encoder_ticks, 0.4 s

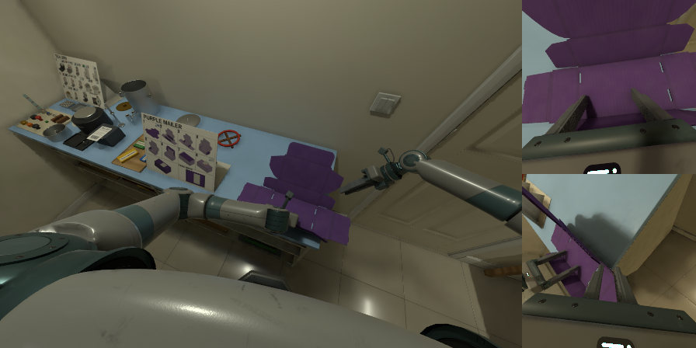R joints 60 55 -82 90 105 -59 8, 577 -263 109, -4 54 -84, 26 -80 -53, 25. L joints 37 19 -88 114 7 -91 80, 467 -15 19, 51 -9 -86, -16 -99 0, 104. Torso joints 870. Base. Head 12 54. Camera 125 13 765, 57 12 -81, 21 -98 0
2733,2670,1113,3075,3240,1380,2136,25,2471,2261,1051,3347,2132,1016,2962,104,870,0,0,2048,2184,2662

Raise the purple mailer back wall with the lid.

2719,2681,1102,3041,3312,1468,2416,7,2470,2262,1050,3339,2140,1024,2958,104,868,0,0,2048,2182,2661
